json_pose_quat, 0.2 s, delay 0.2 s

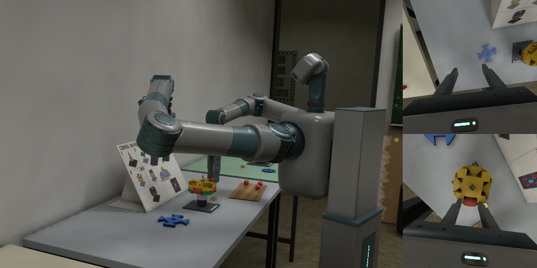R 470 73 128, 0 0 -100, 91 -42 0, 52. L 400 444 263, 0 0 -100, 34 -94 0, 75. Base. Camera -627 1360 540, 67 -73 -13, -73 -68 4
{"right": {"position": [0.470, 0.073, 0.128], "rotation": [0.001, 0.842, 0.539, -0.002], "gripper": 0.052}, "left": {"position": [0.400, 0.444, 0.263], "rotation": [0.001, 0.985, 0.175, 0.000], "gripper": 0.075}, "base": [0.000, 0.000, 0.000]}

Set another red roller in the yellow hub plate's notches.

{"right": {"position": [0.471, 0.066, 0.144], "rotation": [-0.003, 0.847, 0.532, -0.001]}}
